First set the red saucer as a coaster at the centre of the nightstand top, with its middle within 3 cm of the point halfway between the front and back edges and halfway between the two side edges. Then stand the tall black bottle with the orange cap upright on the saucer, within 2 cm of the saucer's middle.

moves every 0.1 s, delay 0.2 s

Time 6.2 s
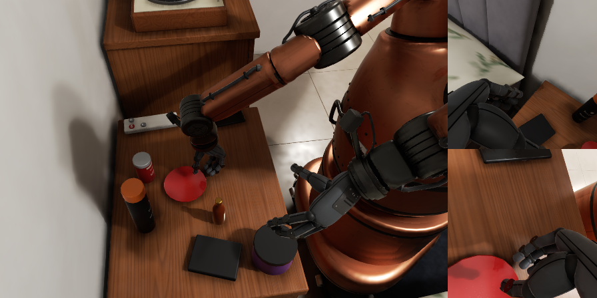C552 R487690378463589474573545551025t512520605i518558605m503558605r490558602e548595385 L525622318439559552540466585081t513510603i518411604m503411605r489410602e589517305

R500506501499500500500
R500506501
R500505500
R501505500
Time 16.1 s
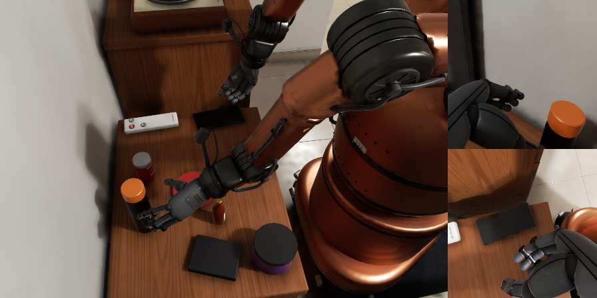C552 R504655412432566467546573551023t512521604i517557605m503557605r489558602e553539391 L466657336425557535542500591078t513506604i518416606m503415605r490415602e545567331

L483518509t500499500i500504500m500503500
L486515507t500495501i500502501m500502500r500505500
L489510505t500498500i500503500m500504500r500504500
L492507504t500498499m500505500
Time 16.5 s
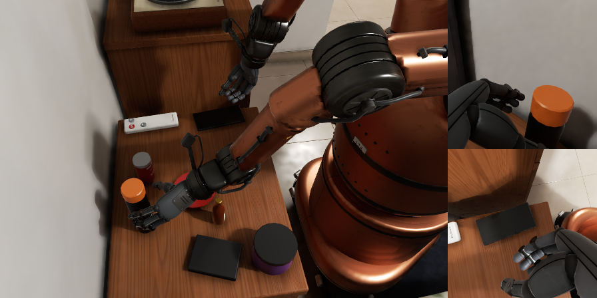C552 R503655412432566467546573551023t512521604i517557605m503557605r489558602e553539391 L459665340425556535542500591071t513502605i518419606m503418605r490419602e543578335

Lt500499499i500501499m500504500
L499501501i500501499
L500499500t500496500i500501500m500502500
Lt500489501i500505501m500504500r500505500
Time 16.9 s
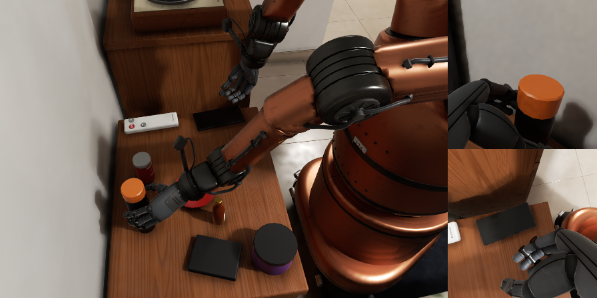C552 R503655412432566467546573551023t512521604i517557605m503557605r489558602e553539391 L456668342425557535542500591065t513499605i518421606m504423605r490422602e543581337

Lt500495500i500505500m500505500
Lt500497500i500503500m500505500r500505500
Lt500499499i500501499m500505500r500505500
Lt500497500i500503500m500505500r500505500
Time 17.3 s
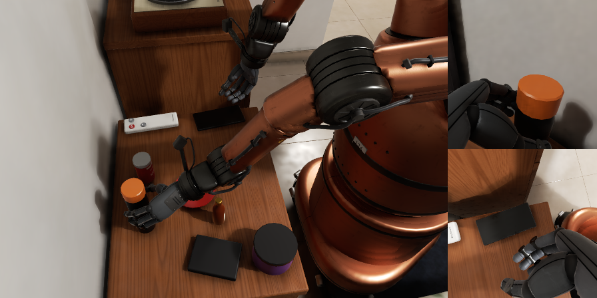C552 R503655412432566467546573551023t512521604i517557605m503557605r489558602e553539391 L456668342425557535542500591053t513492605i518426606m504427605r490426602e543581337

Lt500497500i500504500m500505500r500505500
Lt500496500i500505500m500505500r500505500
Lt500496500i500504500m500505500r500505500
Lt500501500i500504500m499500500r500505500
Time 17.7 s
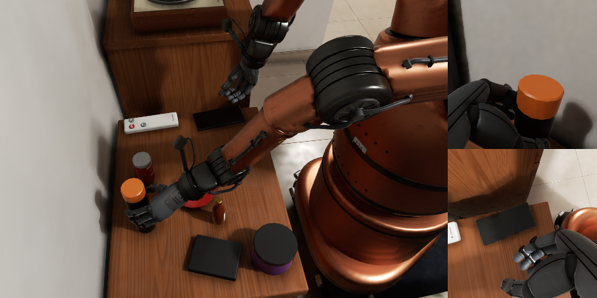C552 R503655412432566467546573551023t512521604i517557605m503557605r489558602e553539391 L456668342425557535542500591047t513490605i517429606m504432605r490432602e543581337

Li500505500m500499500r500505500
Li500502500r500505500
Lt500491499i500503499m500503499r500501500
Lt501483498i500506499m500506499
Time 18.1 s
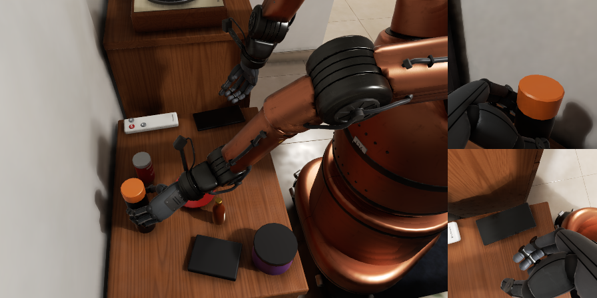C552 R503655412432566467546573551023t512521604i517557605m503557605r489558602e553539391 L456667342425556535542500591046t513491605i517433606m503433606r490438602e543581337

Lt501478496i500510498m500507498
Lr500501500
Lt501480496i500512498m500508498r500503500
Lm500508499
Lr500504499
Lr500504499
L500494500500501500500
L500483500
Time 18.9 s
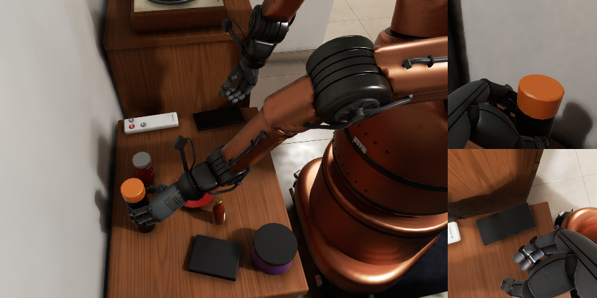C552 R503655412432566467546573551023t512521604i517557605m503557605r489558602e553539391 L456668342425557535542500591041t513488604i518433605m503435605r489440602e543581337

L505473504500503501500
L516468512500508501500
L527473521500512500500
L536485528500513500500
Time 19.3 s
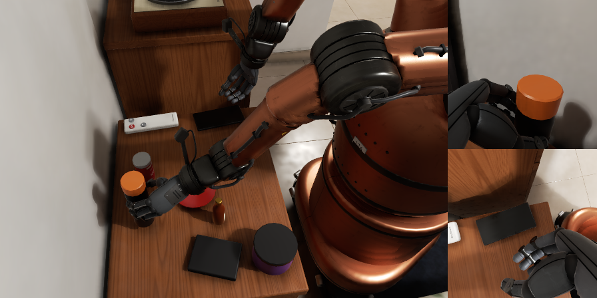C552 R503655412432566467546573551023t512521604i517557605m503557605r489558602e553539391 L459658344427556540548500588041t512488604i518433605m503435605r489440602e544570334

L540496532500513500500
L540500532500513500500
L534503527501511500500
L527508521501509500500e499503504
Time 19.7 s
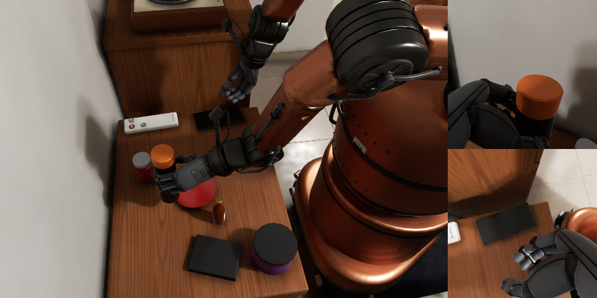C552 R503655412432566467546573551023t512521604i517557605m503557605r489558602e553539391 L475655357436557552564501577041t512488604i518434605m503435605r489440602e545562333

L518512514500506500500
L509514507
L503511502
hold
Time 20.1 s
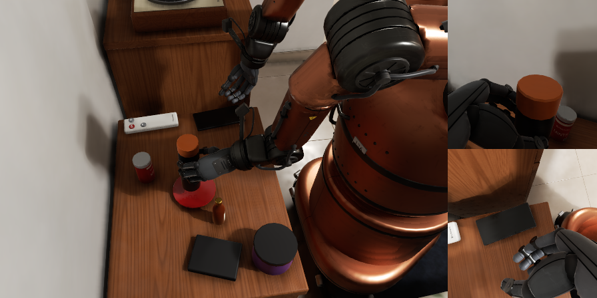C552 R503655412432566467546573551023t512521604i517557605m503557605r489558602e553539391 L484660364442557558571500571041t512488604i518434605m503435605r489440602e544565334

L500500500
hold
hold
L502504499
L503508498
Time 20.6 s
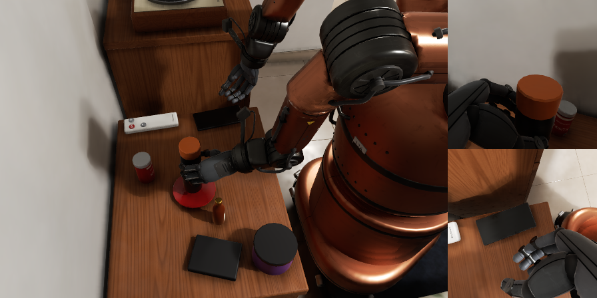C552 R503655412432566467546573551023t512521604i517557605m503557605r489558602e553539391 L484661364441557558571500571041t512488604i518434605m503435605r489440602e544566334

L502510498
L501509499
L501507500
L501504500
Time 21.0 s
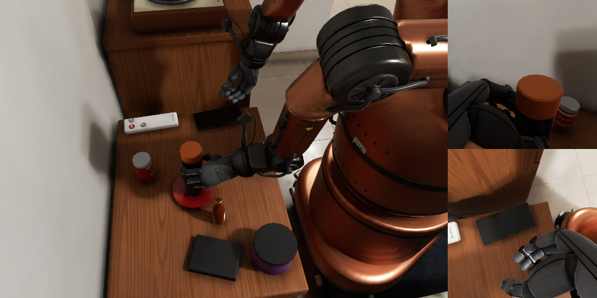C552 R503655412432566467546573551023t512521604i517557605m503557605r489558602e553539391 L485665364441557558570500571041t512488604i518434605m503435605r489440602e544570334

L501502500
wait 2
L500501500t501489499i499506500m500504499r500501500
Lt499500500i499500500m499500500r500499500
Lt500502500i500498500m500498500r500498500
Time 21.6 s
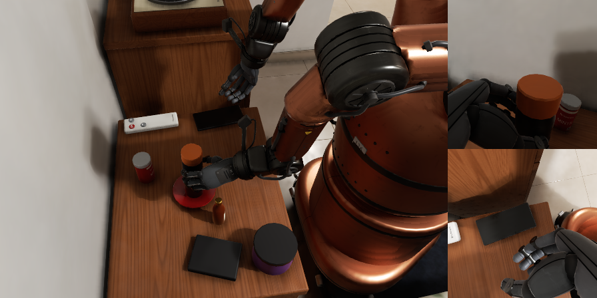C552 R504655412432566467546573551023t512521604i517557605m503557605r489558602e553539391 L484666364441556558570500571043t513489605i518433605m503434605r489441602e544571334

Lt499504500i500496500m500496500r500495500
Lt499508500i500491500m501490500r500487500
Li500494500m500492500r500487500
Lt500504500m500495500r500490500
hold
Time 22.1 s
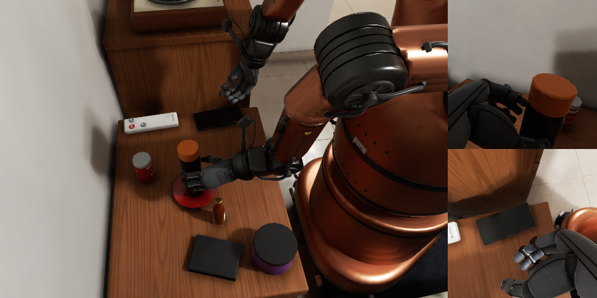C552 R504655412432566467546573551023t512521604i517557605m503557605r489558602e553539391 L485667363441557558570500571055t513494605i518427605m503428606r489432602e544571334

L503496498t500510500i500489500m500489500r500489500
L508491493
L514484486t500508499r500491500
L520477480
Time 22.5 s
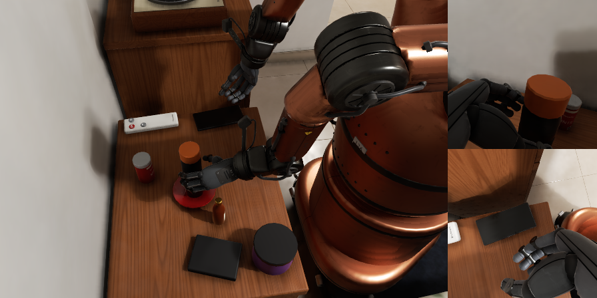C552 R503655412432566467546573551023t512521604i517557605m503557605r489558602e553539391 L485666363441557558571500571071t512502605i518419606m503419606r489420602e544569333

L524472476
L525469475
L523470477
L520474480
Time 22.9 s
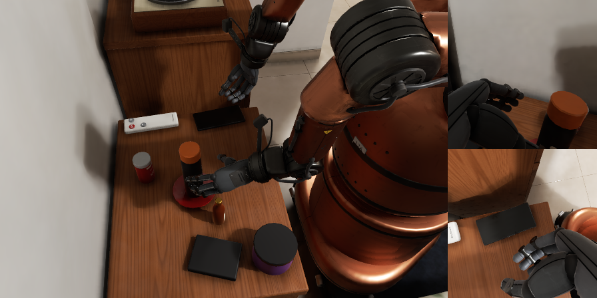C552 R503655412432566467546573551023t512521604i517557605m503557605r489558602e553539391 L494655354441557558570500571080t512507604i518414605m503414606r489414602e548557325

L517479484
L513483487
L508489492
L503495497
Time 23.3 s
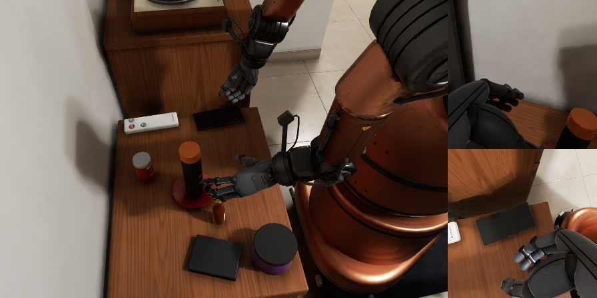C552 R504655412432566467546573551023t512521604i517557605m503557605r489558602e553539391 L503645346441557558570500571080t512507604i518414605m503414606r489414602e554547319

hold
hold
hold
L501500500
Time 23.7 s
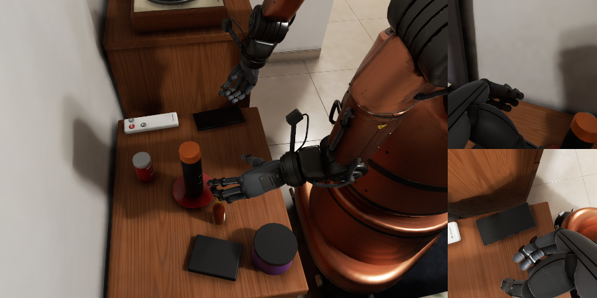C552 R503655412432566467546573551023t512521604i517557605m503557605r489558602e553539391 L504643344441557558571500571080t512507604i518414605m503414606r489414602e555546318

hold
hold
hold
hold
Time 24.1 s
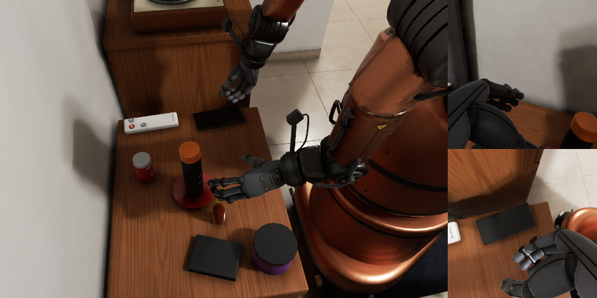C552 R504655412432566467546573551023t512521604i517557605m503557605r489558602e553539391 L504643344441556558571500571080t512507604i518414605m503414606r489414602e555546318

hold
hold
hold
hold
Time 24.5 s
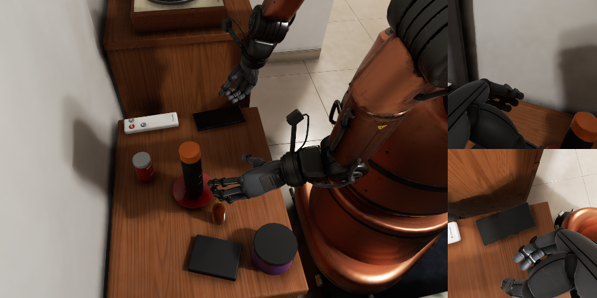C552 R504655412432566467546573551023t512521604i517557605m503557605r489558602e553539391 L504643344441556558571500571080t512507604i518414605m503414606r489414602e555546318

done
